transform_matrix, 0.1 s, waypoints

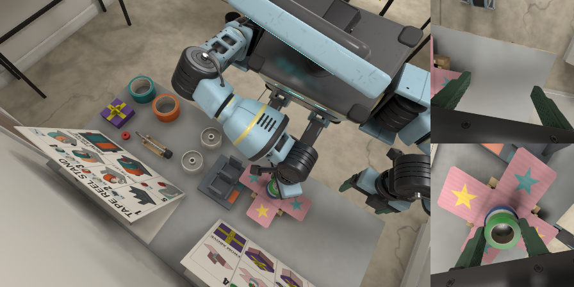R 414 80 899, 0 0 -100, -72 -69 0, 51. L 336 283 952, 0 0 -100, 2 100 0, 94. Base. Camera 682 40 1644, -34 -24 -91, -56 83 -1
right matrix: 0.692 -0.722 0.001 0.414 -0.722 -0.692 0.001 0.080 0.000 -0.002 -1.000 0.899; gripper: 0.051
left matrix: -1.000 0.018 -0.002 0.336 0.018 1.000 -0.001 0.283 0.002 -0.001 -1.000 0.952; gripper: 0.094
base: 0.000 0.000 0.000

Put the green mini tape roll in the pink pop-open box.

right matrix: 0.699 -0.715 0.013 0.416 -0.715 -0.699 0.001 0.079 0.008 -0.010 -1.000 0.889; gripper: 0.042
left matrix: -1.000 0.018 0.000 0.335 0.018 1.000 -0.002 0.284 0.000 -0.002 -1.000 0.951
